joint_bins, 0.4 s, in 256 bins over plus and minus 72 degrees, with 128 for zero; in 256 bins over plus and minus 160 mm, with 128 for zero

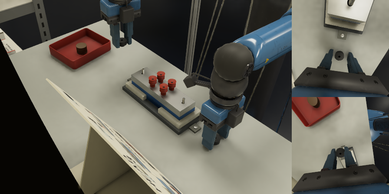R joints -9 3 109 0 -111 -68, 439 -157 121, 0 0 -100, -98 22 0, 27. L joints -3 1 91 0 -93 91, 445 197 16, 0 0 -100, -100 4 0, 46. Torso joints 819. Base. Camera 920 455 608, -51 -54 -67, -73 68 1

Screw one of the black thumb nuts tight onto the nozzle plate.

116 131 124 128 128 140 0 128 128 128 128 128 128 124 128 128 128 128
